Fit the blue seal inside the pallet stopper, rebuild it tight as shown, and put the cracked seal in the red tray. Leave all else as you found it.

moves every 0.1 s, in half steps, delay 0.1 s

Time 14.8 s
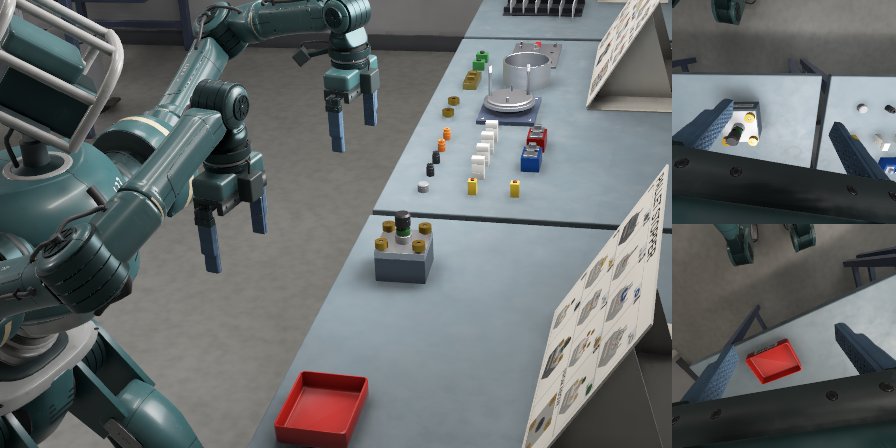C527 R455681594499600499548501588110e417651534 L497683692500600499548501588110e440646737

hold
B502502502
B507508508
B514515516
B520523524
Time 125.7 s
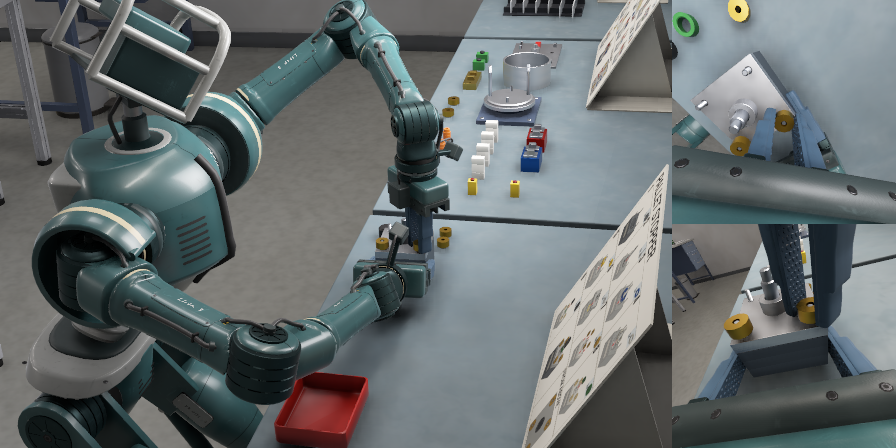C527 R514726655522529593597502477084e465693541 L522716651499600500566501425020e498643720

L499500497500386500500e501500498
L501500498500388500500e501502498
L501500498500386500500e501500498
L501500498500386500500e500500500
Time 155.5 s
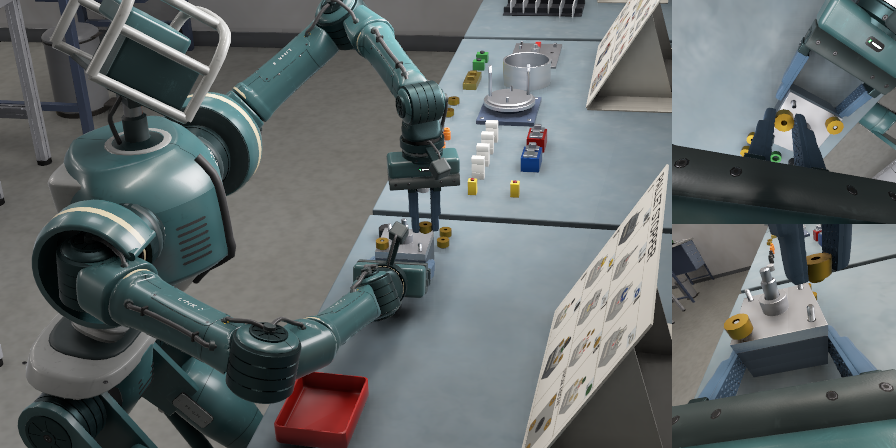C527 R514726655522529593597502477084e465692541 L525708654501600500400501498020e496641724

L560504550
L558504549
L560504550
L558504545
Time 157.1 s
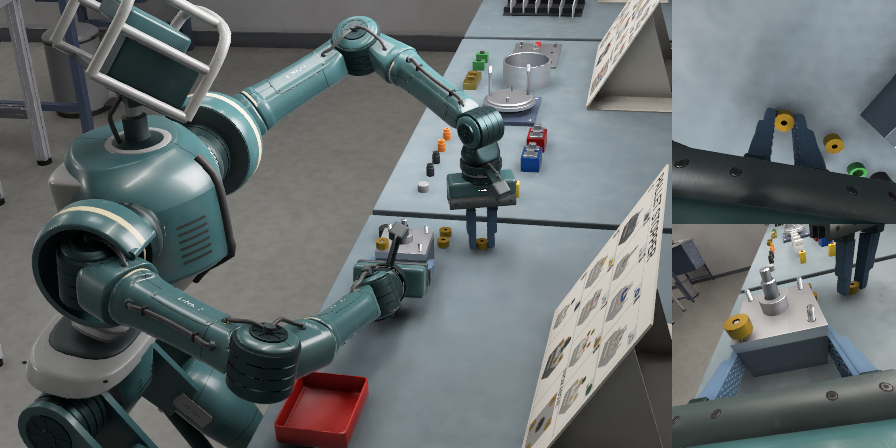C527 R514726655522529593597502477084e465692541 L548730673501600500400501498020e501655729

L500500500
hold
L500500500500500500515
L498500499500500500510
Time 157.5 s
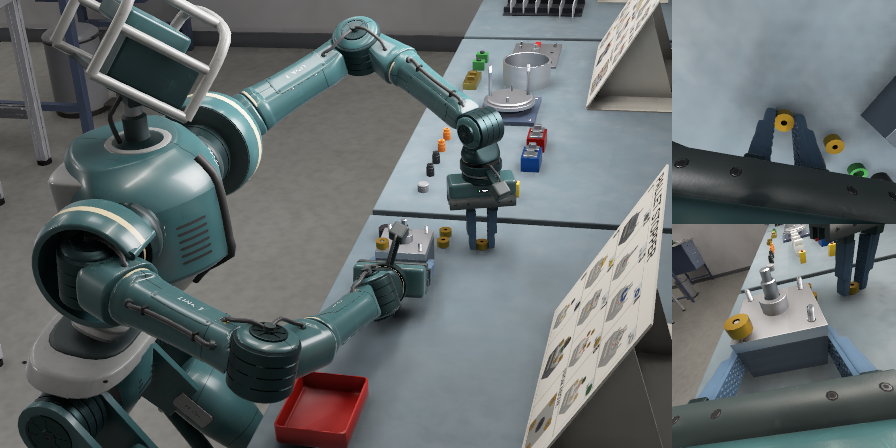C527 R514726655522529593597502477084e465693541 L548730673501600500400501498020e501655729

hold
hold
hold
hold
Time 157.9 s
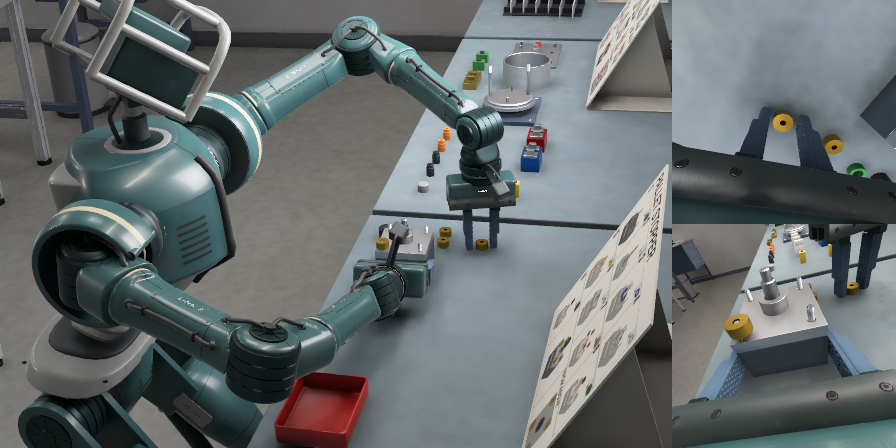C527 R514726655522529593597502477084e465692541 L548730673501600500400501498030e501655729

L502492501
L502484501
L500474500
L501468498500506500500
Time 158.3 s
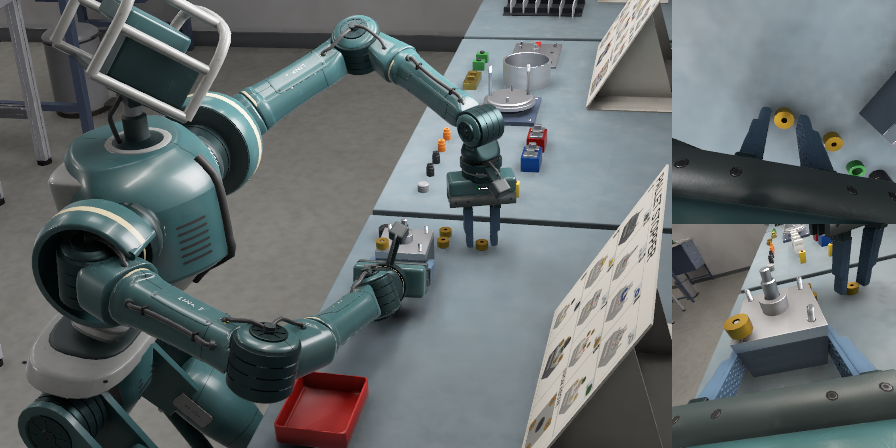C527 R514726655522530593597502477084e465693541 L548728673501600500400501498030e501653729

L500464500500536500500
L500462500500568500500
L499464502500586500500e498504508
L500466500500596500500
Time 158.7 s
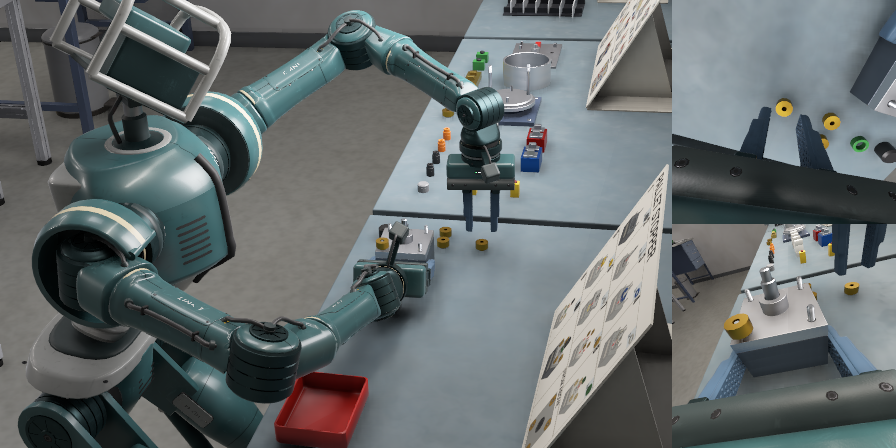C527 R514726655522529593597502477084e465692541 L548720673501600500406501533030e500652730

L500468500500600500500
L498466499500602500500
L496468498502600501500
L495472497502598501500e502504501
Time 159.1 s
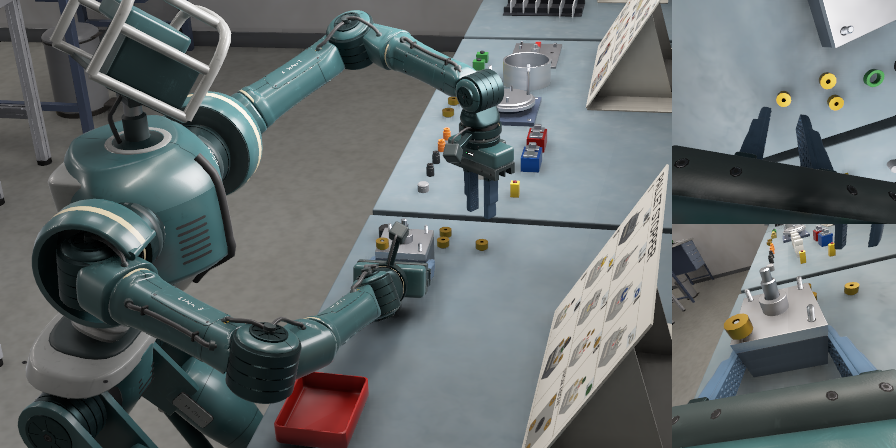C527 R514726655522529593597502477084e465692541 L547712674501600499454501589030e499652731

L482478491500602500500e495494502
L471486487500600500500
L465488485500600500500
L465488485500600500500
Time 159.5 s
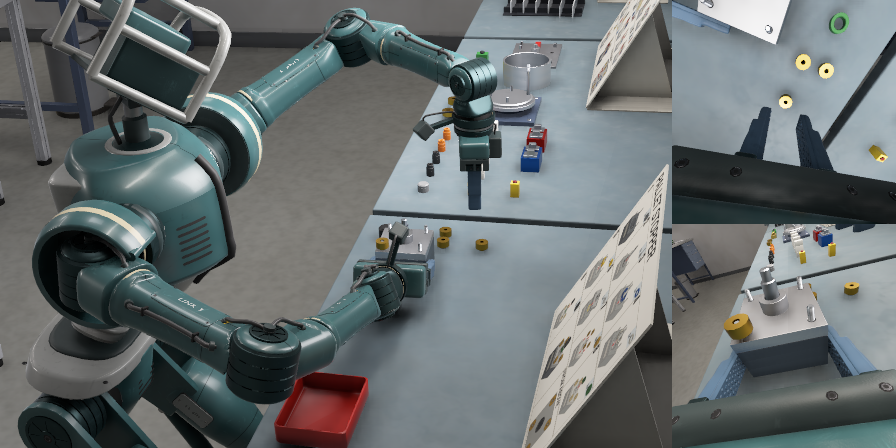C527 R514726655522529593597502477084e465693541 L543708672500600499529501596030e498651732

L465488485500600500500
L464488482500600500500e493486501
L463488484500600500500
L463486484500600500500
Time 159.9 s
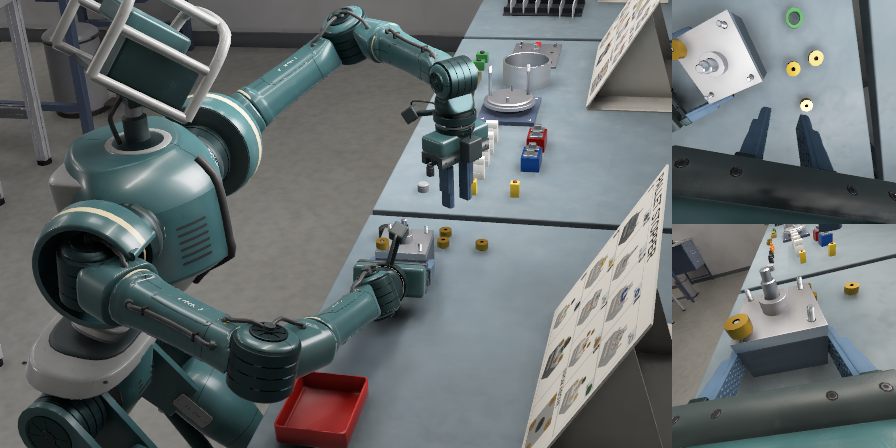C527 R514726655522529593597502477084e465692541 L536705669500600499587501549030e496649733

L465486485502600501500
L466488483502600501500e497488496
L466492483500600500500
L466496483500600500500
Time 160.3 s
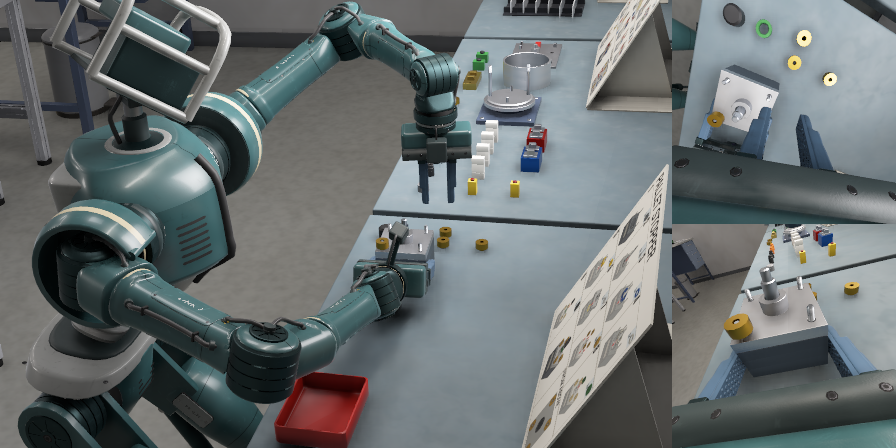C527 R514726655522529593597502477084e465692541 L529702665499600500597501474030e496648733

L467498486500600500500
L467500486499598502500e497494496
L465502485499598502500
L465502485500602500500
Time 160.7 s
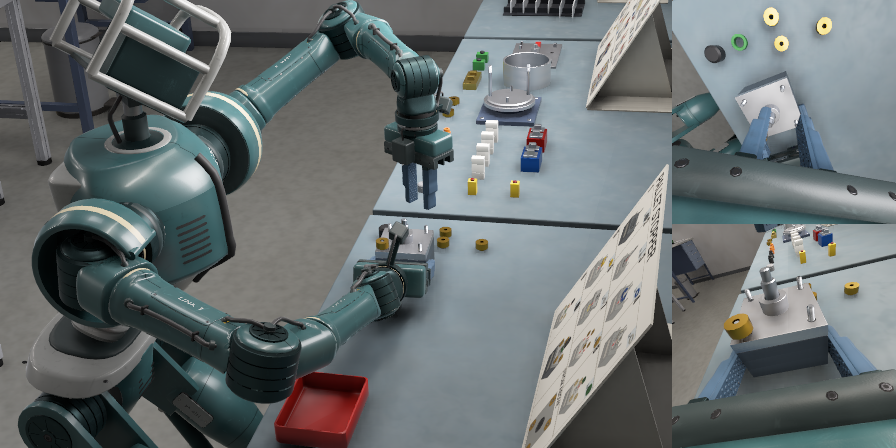C527 R514726655522529593597502477084e465692541 L521702661499600500552501414030e496647732

L467502486500600500500e498494495
L467502486500600500500
L468502484500600500500
L468504484500600500500e503494490
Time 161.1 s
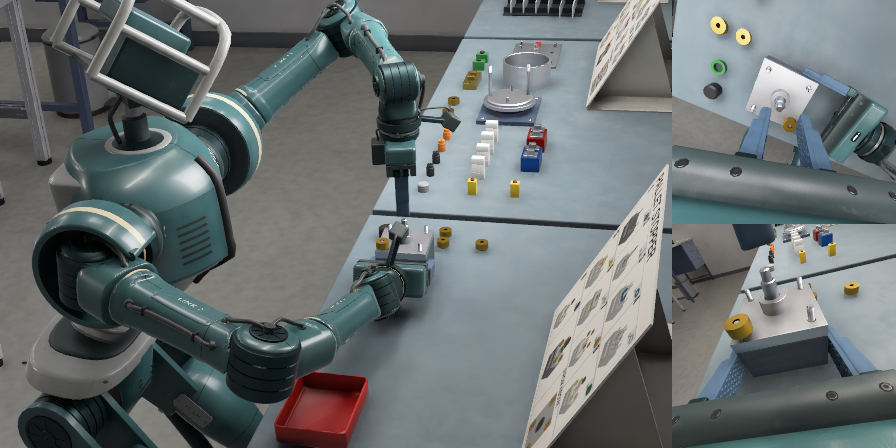C527 R514726655522529593597502477084e465693541 L513703657500600501477501403030e496647731

L468504484500600500500
L469506486500594500500
L479516492500564500500
L490524497500532500500
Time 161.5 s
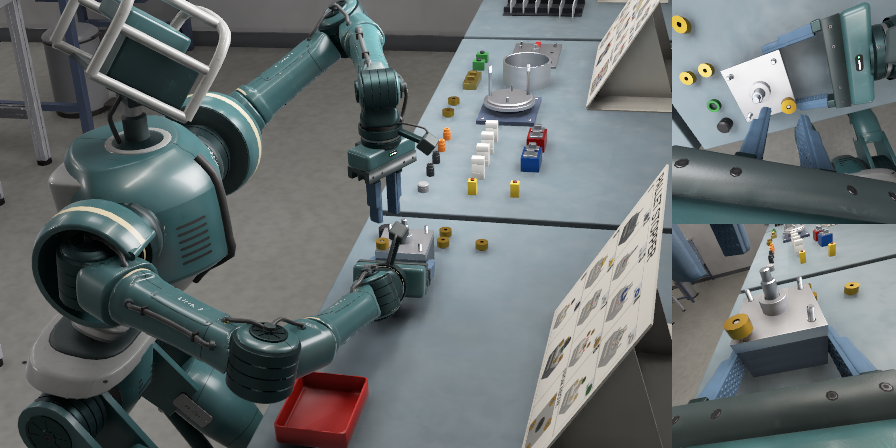C527 R514726655522529593597502477084e465692541 L506704654501600501419501441030e497647729

L496526498
L498526499499502502500
L500526500
L500526500
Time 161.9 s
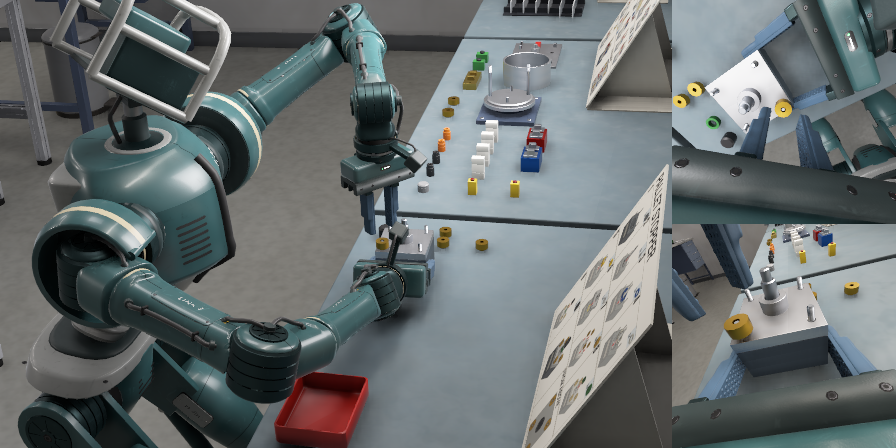C527 R514726655522530593597502477084e465693541 L505710653500600501414501449030e499649729

L500524500
L500524500e501500498
L500522500
L500514500e497492496
